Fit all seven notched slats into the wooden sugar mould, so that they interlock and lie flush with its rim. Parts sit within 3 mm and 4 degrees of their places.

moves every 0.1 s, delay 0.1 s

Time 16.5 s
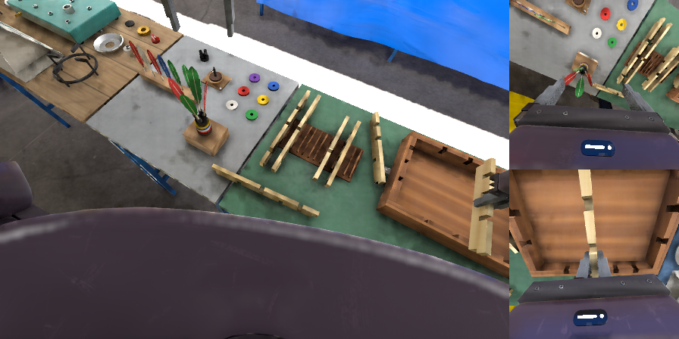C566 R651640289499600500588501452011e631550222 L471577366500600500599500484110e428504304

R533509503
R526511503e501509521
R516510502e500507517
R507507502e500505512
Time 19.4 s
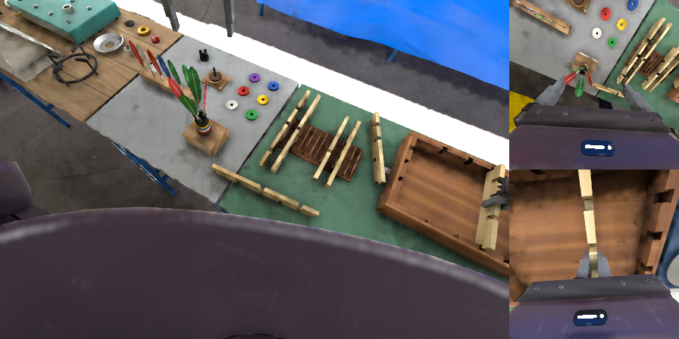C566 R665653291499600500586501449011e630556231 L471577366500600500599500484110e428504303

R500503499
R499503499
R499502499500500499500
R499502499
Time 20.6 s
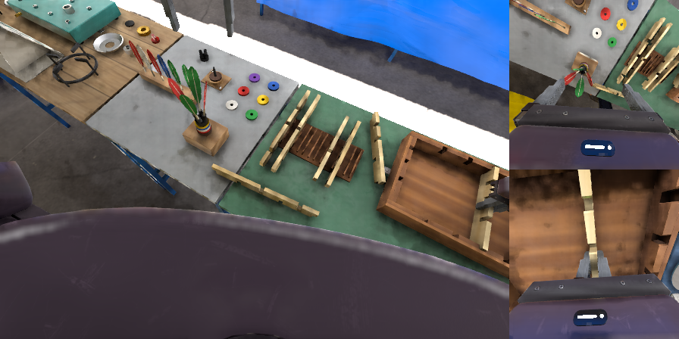C566 R665658291500600500586500449011e630558233 L471577366500600500599500484110e428504304

R498503499
R499503499
R499502499
hold
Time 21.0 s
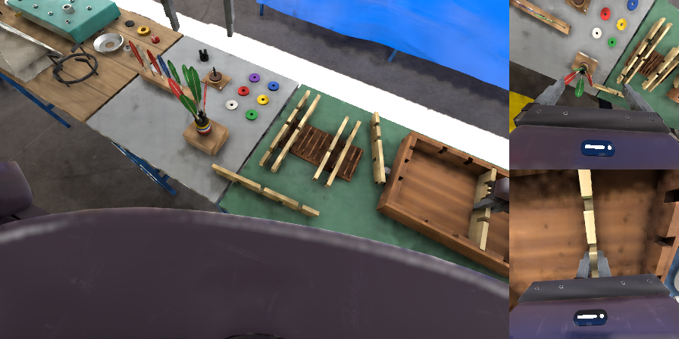C566 R665660291500600500586500449011e630559233 L471577366500600500599500484110e428504304

hold
hold
R499499499
hold
hold
hold
R499499499500500500516
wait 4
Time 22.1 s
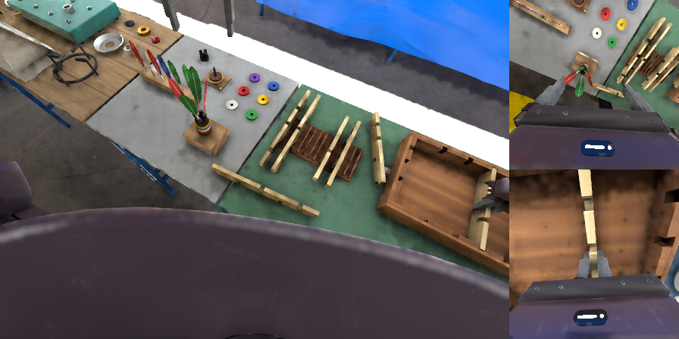C566 R665660291500600500586500449017e630559233 L471577366500600500599500484110e429504304

hold
hold
hold
R498494499
R498487499
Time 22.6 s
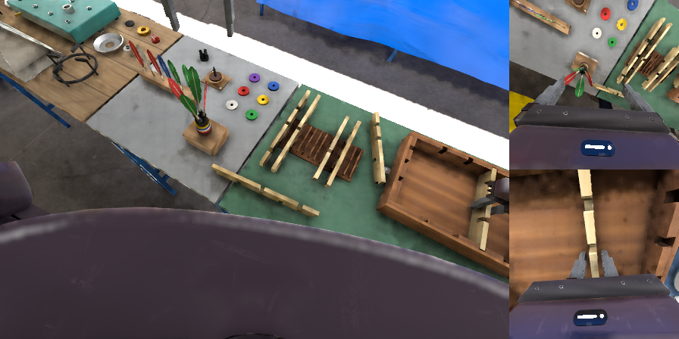C566 R665659291500600500586500449027e630558233 L471577366500600500599500484110e428504303

R499475499
R497466500
R487465506
R474471513
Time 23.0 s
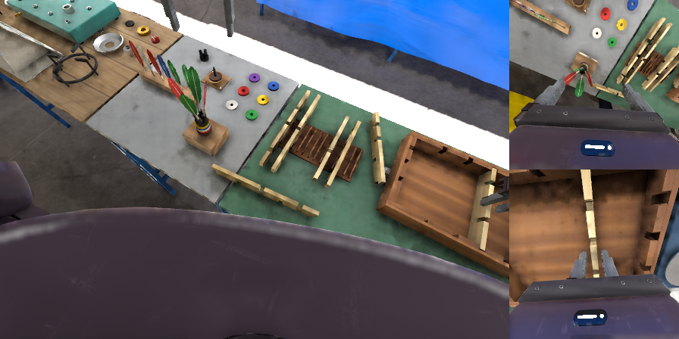C566 R664648291500600500586500449027e630554229 L471577366500600500599500484110e428504304

R462483520
R454494524
R449499524
R449499522
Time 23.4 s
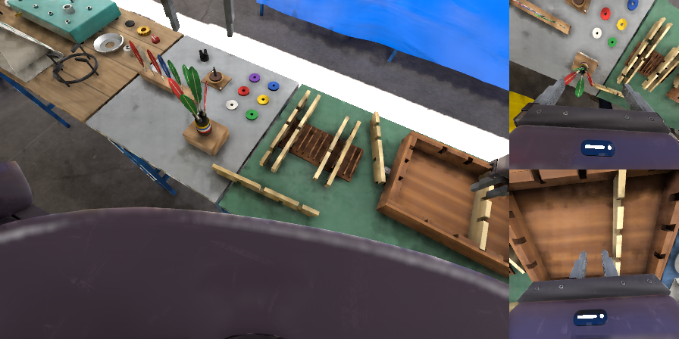C566 R647642301500600500586500449027e631555232 L471577366500600500599500484110e429504304

R451498521
R452498521
R452499522e495506528
R451499522e494500532
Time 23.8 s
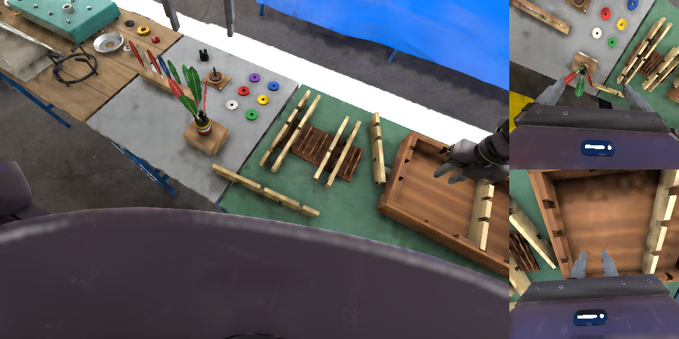C566 R625642311500600500586500449027e629558241 L471577365500600500599500484110e429504304

R451499523e493494534
R453500522e491494535
R454499521e488492538
R453498521e485490539
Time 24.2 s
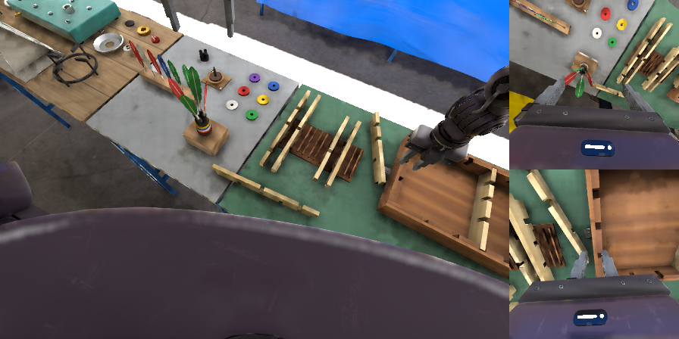C566 R604642321500600500586500449027e625555255 L471577365500600500599500484110e429504303

R453497522e482490539
R453499523e478490541
R453500522e475495540
R453500522e473502536
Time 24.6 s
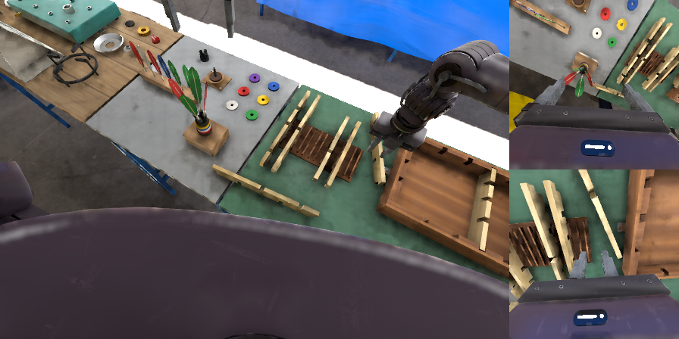C566 R584642331500600500586500449027e616551272 L471577365500600500599500484110e429504303

R454500521e470503536
R454499521e467499534
R453499522e462494535
R451500523e458498532
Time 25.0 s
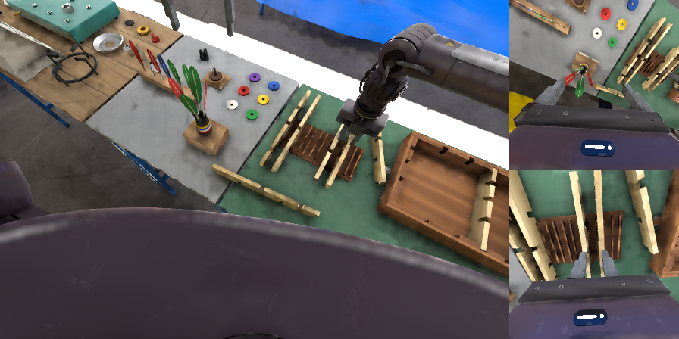C566 R563642341500600500586500449027e602550286 L471577365500600500599500484110e429504303

R450498524e455503529
R450496523e452503526
R452496522e450501522
R456499519
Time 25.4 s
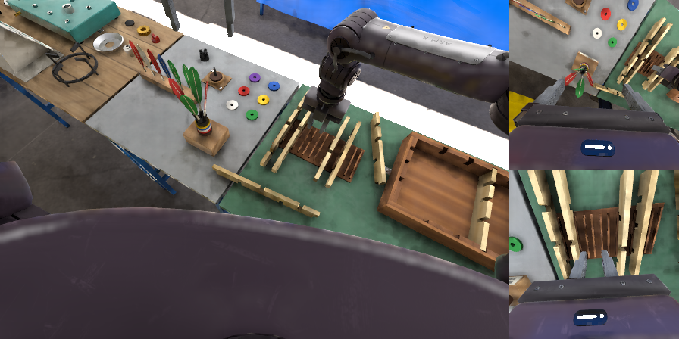C566 R541641352500600499586500449027e582551297 L471577365500600500599500484110e429504303

R463504517
R471509513
R484512507
R495511503
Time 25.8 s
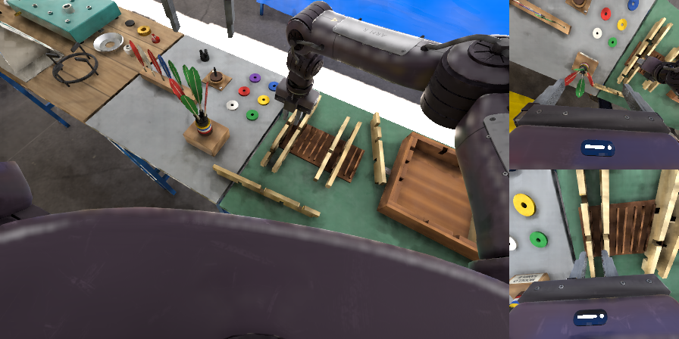C566 R526644359500600499586500449027e566554301 L471577365500600500599500484110e429504303

R500506500
hold
hold
R501499498
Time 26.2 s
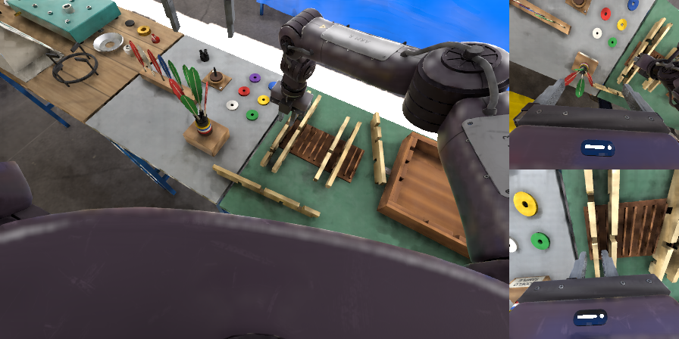C566 R525647359500600500586500449027e565555301 L471577365500600500599500484110e429504303

hold
hold
R502500498
R503500497
hold
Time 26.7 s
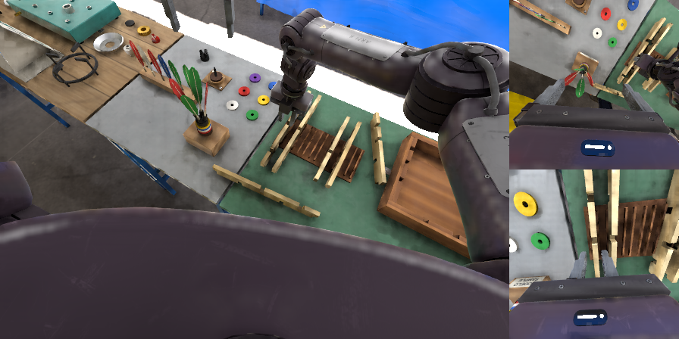C566 R525647359500600500586500449027e565555301 L471577365500600500599500484110e429504303

hold
R501499498
hold
R501500498
R501504498
R501509498
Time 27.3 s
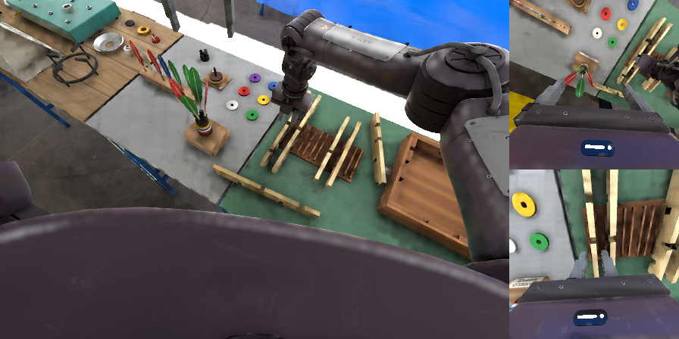C566 R526648359500600500586500449027e566556301 L471577365500600500599500484110e429504303

R501515499
R500520499
R501522498
R501519497
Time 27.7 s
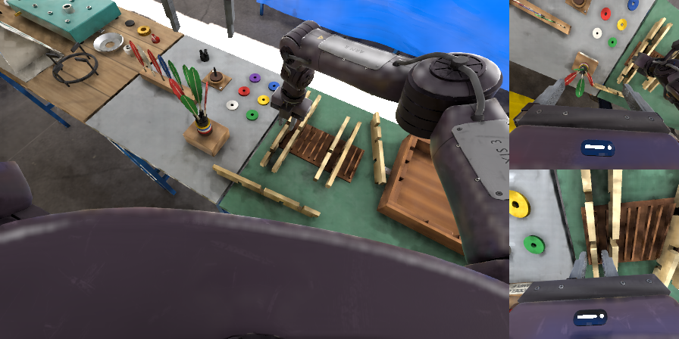C566 R526655359500600500586500449027e562561301 L471577365500600500599500484110e429504303

R501513497
R501508496
R501503497
hold
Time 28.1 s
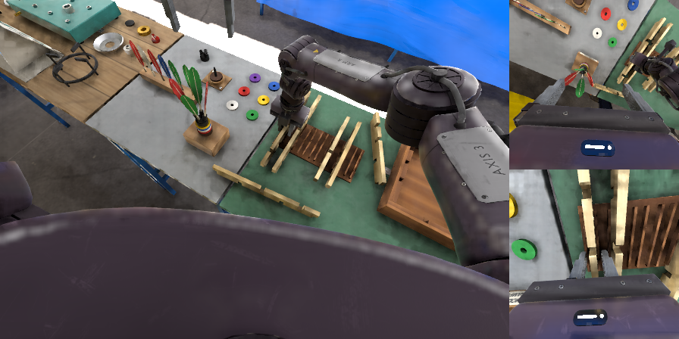C566 R526661359500600500586500449027e562563300 L471577365500600500599500484110e429504303

R501499498500500500472
hold
hold
hold
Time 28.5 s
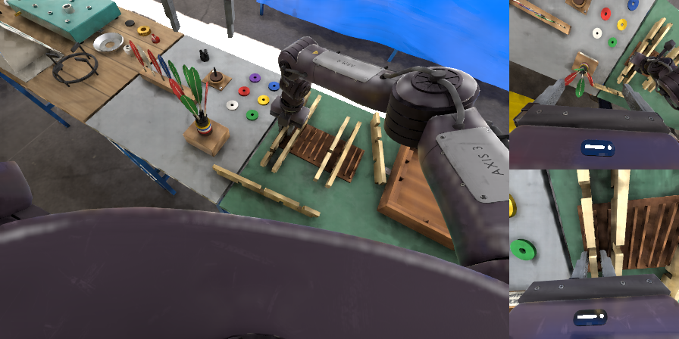C566 R526661359500600500586500449012e561563300 L471577365500600500599500484110e429504303

hold
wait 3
R501494498
R501488499
R501478500
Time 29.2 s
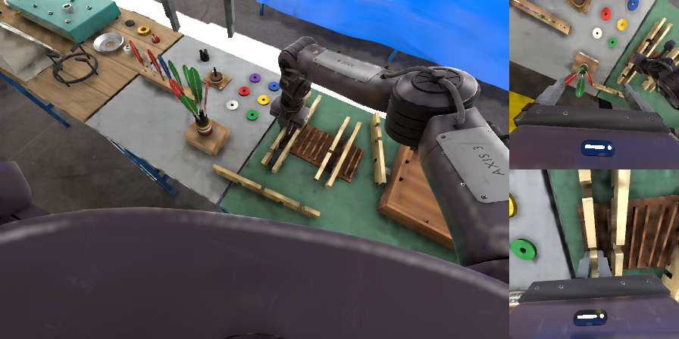C566 R526660359500600500586500449012e562562300 L471577365500600500599500484110e429504303

R500469499e503482502
R504463497500498500500e509478501
R510463492500496500500e518478499
R524474485500492500500
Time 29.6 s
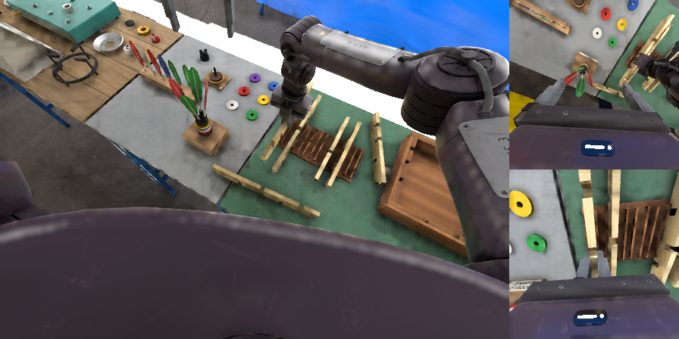C566 R527646359500600500587500451012e569553301 L471577365500600500599500484110e429504303

R537487478500487500500
R542496475500485501500
R541500474499486500500
R540501473499486500500
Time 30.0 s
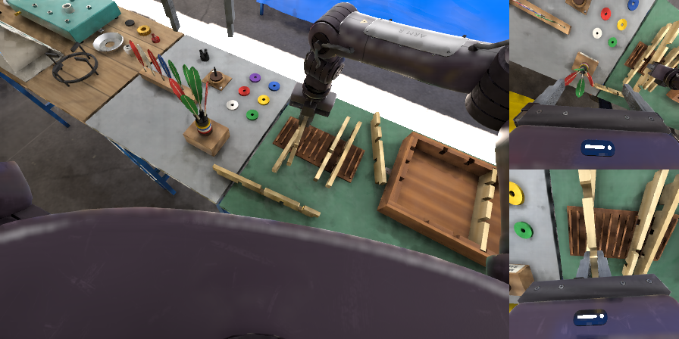C566 R542641350500600500595501469012e589549294 L471577365500600500599500484110e429504303

R540500474500485500500e536493479
R540499475500485500500
R540498476500485500500
R540499476500486499500
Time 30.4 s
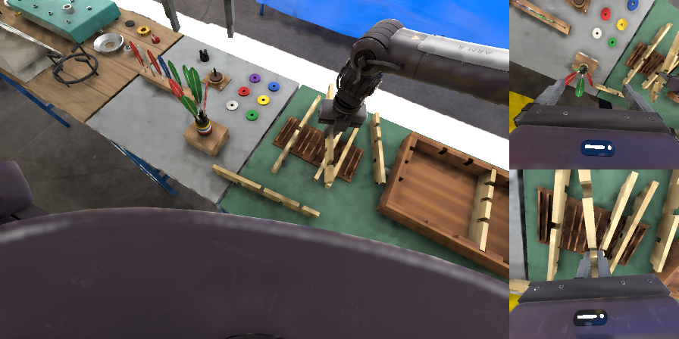C566 R560642339499600500600501492012e606547283 L471577365500600500599500484110e429504303

R539499477500486499500
R537498475499485500500
R537498473499485500500e522493471
R539498474500486500500
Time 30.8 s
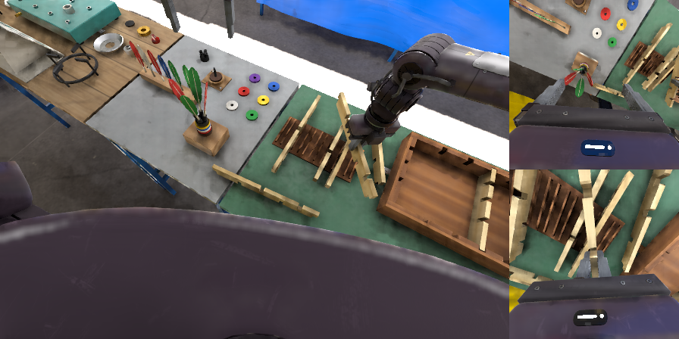C566 R578641329500600500599500515012e617544270 L471577365500600500599500484110e429505303

R540498475500486500500
R540499476500485500500
R540501475500485499500
R540502475500485499500e511500471
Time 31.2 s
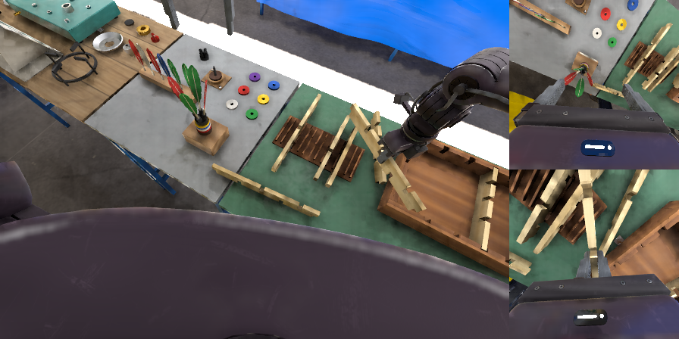C566 R596640319499600500593501537012e626543254 L471576365500600500599500485110e429504303

R539502475500485500500e510500470
R540500476500486500500
R540498475500486499500
R540496476500485499500
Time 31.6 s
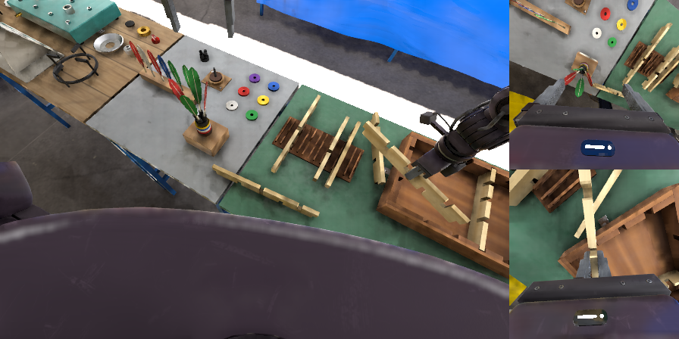C566 R614643308499600500582501557012e630546239 L471577365500600500599500484110e428505303

R538496477500485500500
R537498477500485500500
R536500476500485499500
R537500477500486499500
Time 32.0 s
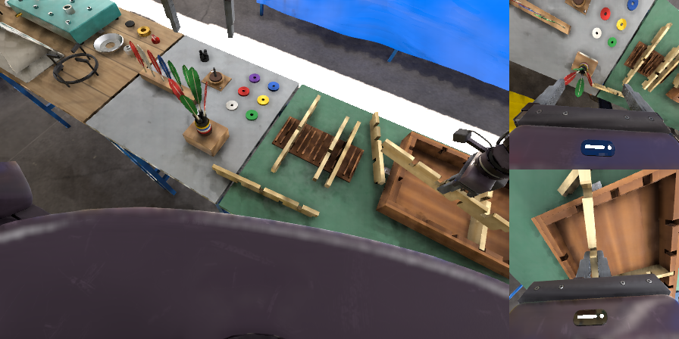C566 R632642298499600500566501575012e631548227 L471577365500600500599500484110e428505304

R536499477500487500500
R531503479500490500500
R524508482500494499500
R514510490500497499500
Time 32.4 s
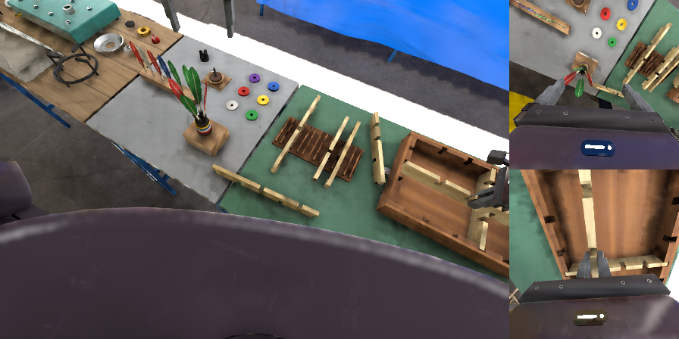C566 R647644289499600500552501585012e631550221 L471577366500600500599500484110e428505304

R505510496
R500505499
R499500499
hold
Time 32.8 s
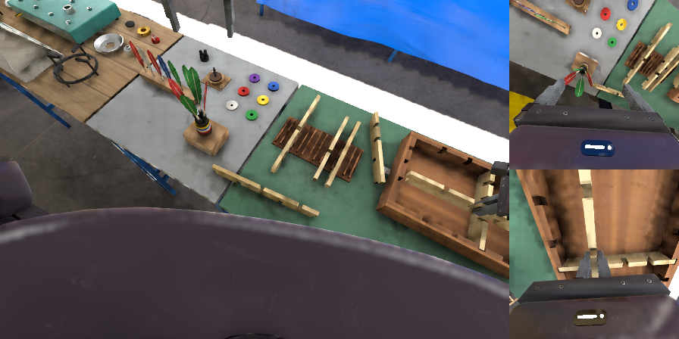C566 R650647287500600500551500586012e631550221 L471577366500600500599500484110e428505304

hold
hold
hold
R497498500
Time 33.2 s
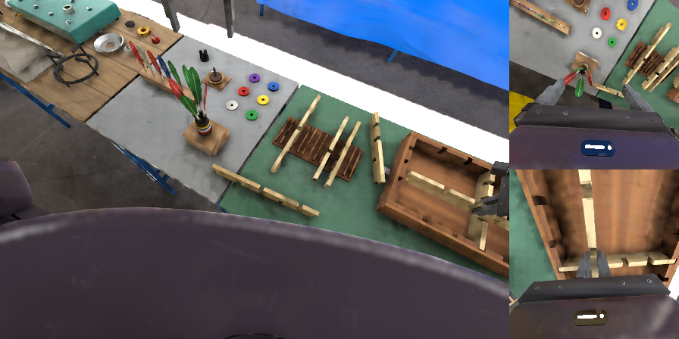C566 R650647287500600500551500586012e631550221 L471577366500600500599500484110e428505304

R496498501
hold
hold
hold
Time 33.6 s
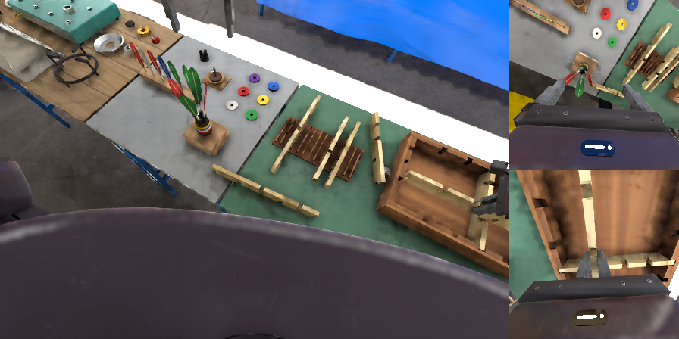C566 R649647288500600500551500586012e631550222 L471577366500600500599500484110e428505304

R499499499
R499501499
R498503499
R498504500
R498504500
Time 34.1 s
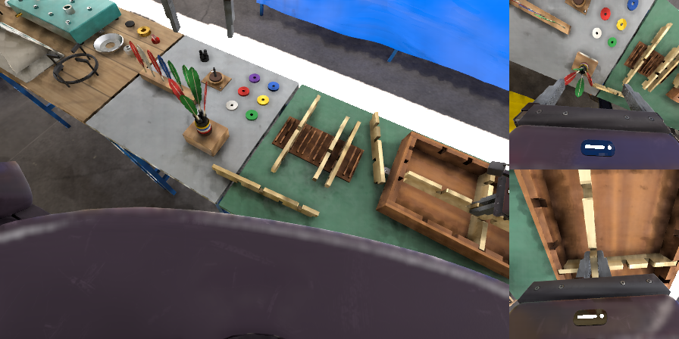C566 R649649288500600500551500586012e631550222 L471577366500600500599500484110e428505304

R499503500
R499503499
R499503499
R499503499501500500500
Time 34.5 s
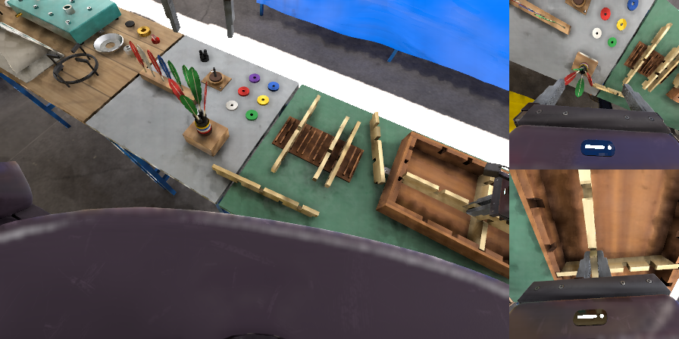C566 R649651288500600500551500586012e631550223 L471577366500600500599500484110e428505304

R499503499
R499503499
R499503499
R499502499
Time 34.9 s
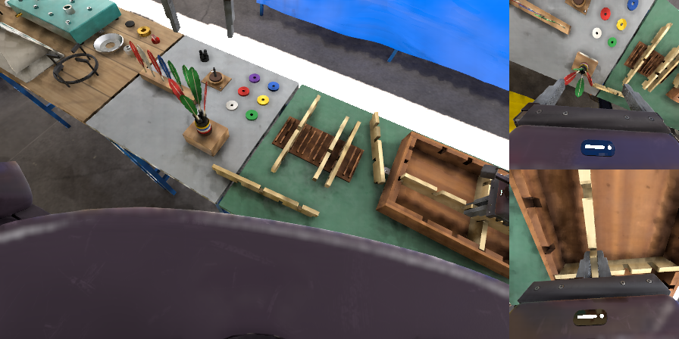C566 R649653288500600500551500586012e631550224 L471577366500600500599500484110e428505304

hold
R499499499
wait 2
R499499499
R499500498
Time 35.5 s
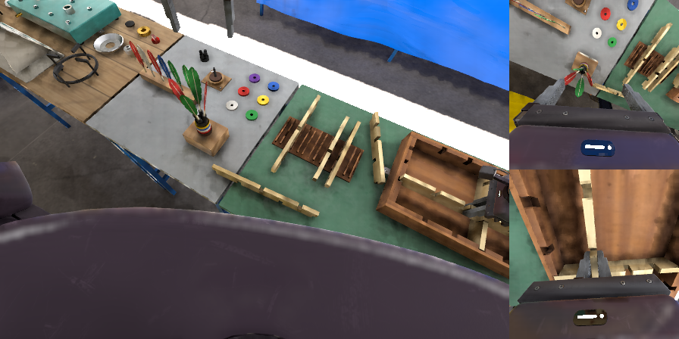C566 R650654288500600500551500586012e631550224 L471577366500600500599500484110e428505304

R499502498
R499502498
R499501499
R499502499
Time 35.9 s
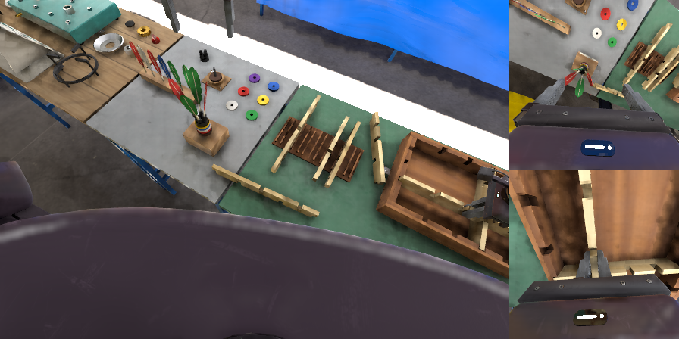C566 R650655287500600500551500586012e631550224 L471577366500600500599500484110e428505304

R499503499
R499503499
R499503499
R499502499
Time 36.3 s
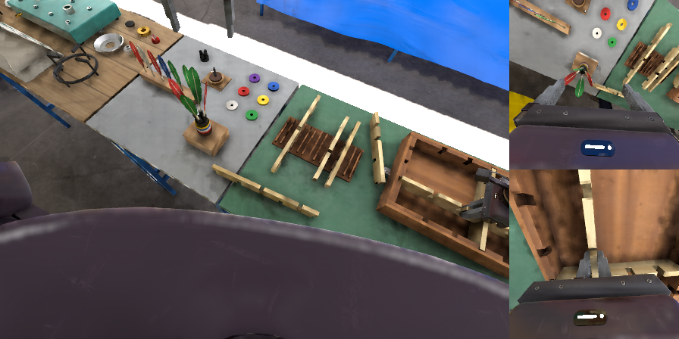C566 R650657287500600500551500586012e631550225 L471577366500600500599500484110e428505304

R499502499
R498502499
R498502499
R498502499
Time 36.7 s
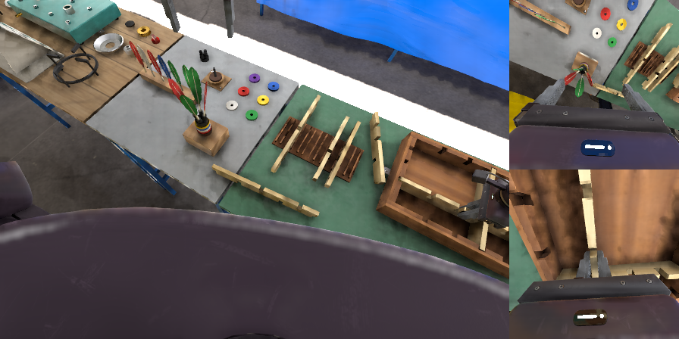C566 R650659287500600500551500586012e631551226 L471577366500600500599500484110e428505304

R499502499
R499502499
R499502499
hold
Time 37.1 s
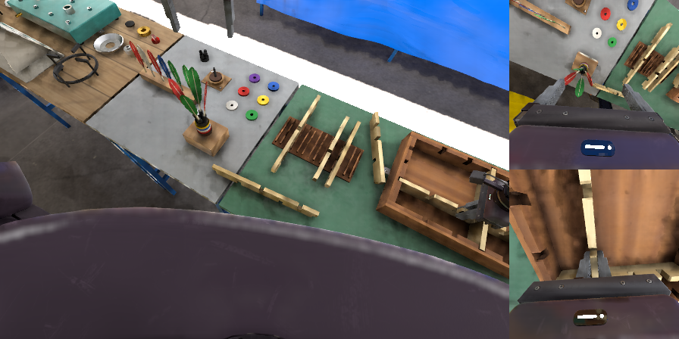C566 R650660288500600500551500586012e631551227 L471577366500600500599500484110e429505304

R499499499
hold
hold
hold
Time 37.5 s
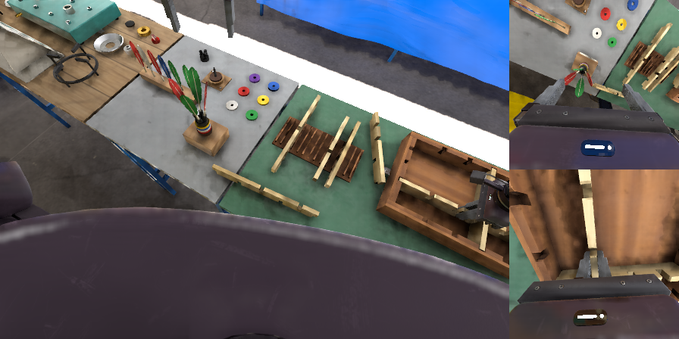C566 R650660287500600500551500586012e631551227 L471577366500600500599500484110e429505304

hold
hold
R499499499500500500516
hold
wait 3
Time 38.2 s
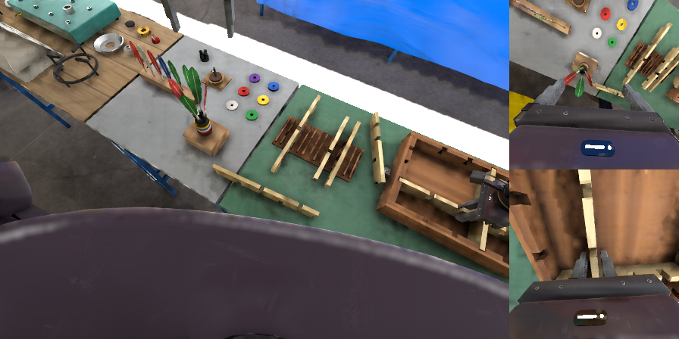C566 R650660287500600500551500586028e631551227 L471577366500600500599500484110e428505304

hold
R498494500
R498488500
R499480499
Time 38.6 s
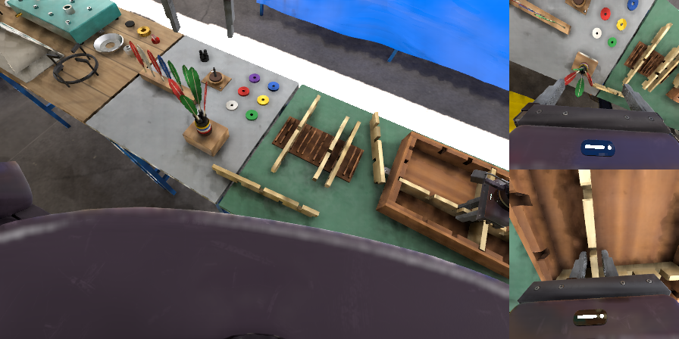C566 R649658288500600500551500586028e631550225 L471577366500600500599500484110e428505304

R498474499
R493472505500505500500
R488475512499511500500
R481484521499515500500
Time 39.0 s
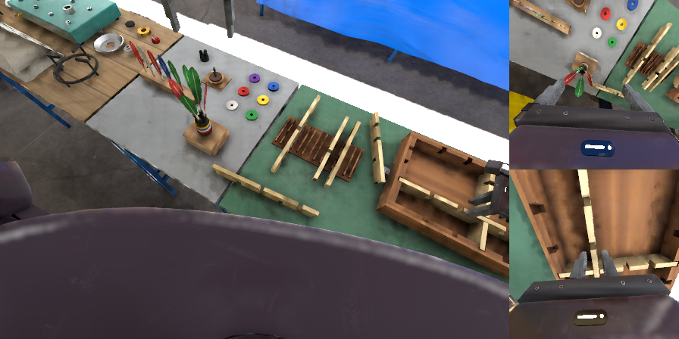C566 R647647290500600500558500582028e631550224 L471577366500600500599500484110e428505304

R476493527500517500500
R475497530500518500500
R475498529500519500500
R474498528500519500500
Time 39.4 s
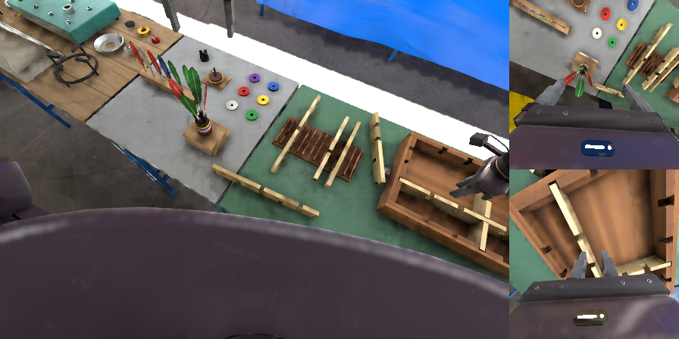C566 R637645303500600500578500562028e631548234 L471577366500600500599500484110e428505303

R472498529500518500500
R471499530500518500500e494496535
R471499530501518500500
R472499530501518500500
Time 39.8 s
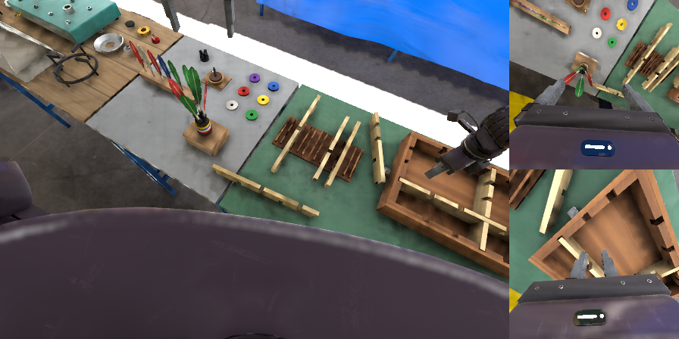C566 R624644317500600500592500538028e628547248 L471577365500600500599500484110e429504303

R472500528500519500500
R472499528500519500500
R473498529500518500500
R473498529500518500500
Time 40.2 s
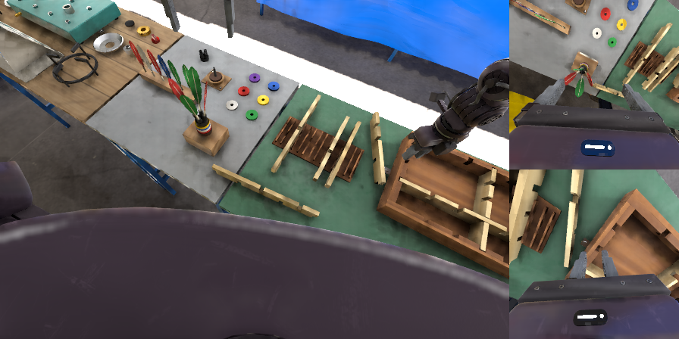C566 R612645330500600499599500510028e623548262 L471577365500600500599500484110e429504303

R473499528501517500500
R478502525501515500500
R485505520500512500500
R491508511500507500500e486502518
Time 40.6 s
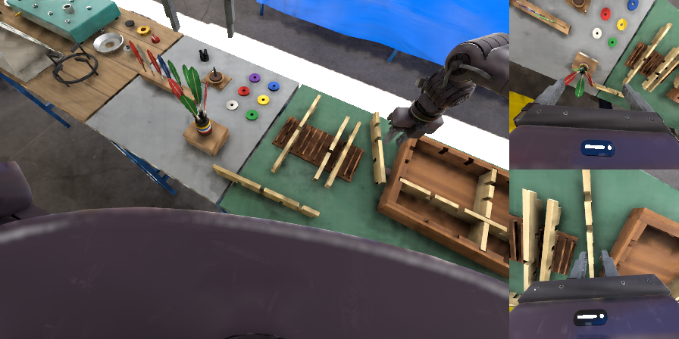C566 R603646341500600500599500487028e616551273 L471577365500600500599500484110e429504303

R496509504e491502511
hold
R499501498
hold
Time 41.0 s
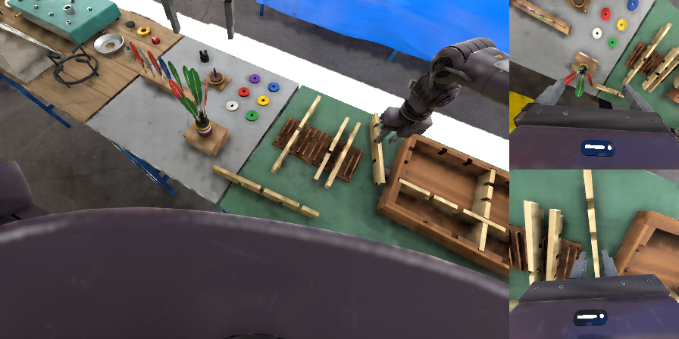C566 R602650342500600500599500485028e614552275 L471578365500600500599500484110e428505303

hold
R500503499
R500507500
R500514500
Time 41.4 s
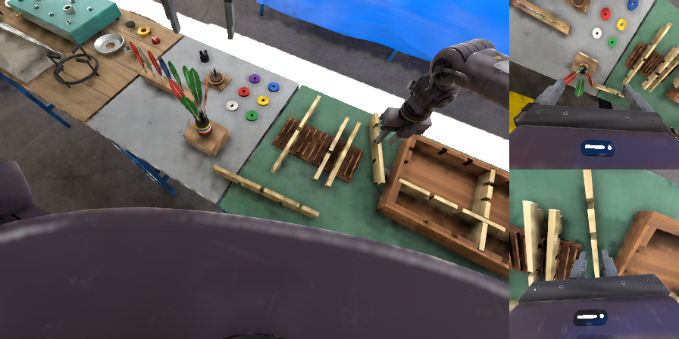C566 R602651343500600500599500485028e614553275 L471578365500600500599500484110e428505303

R500520499
R499522498
R499521498
R499515498
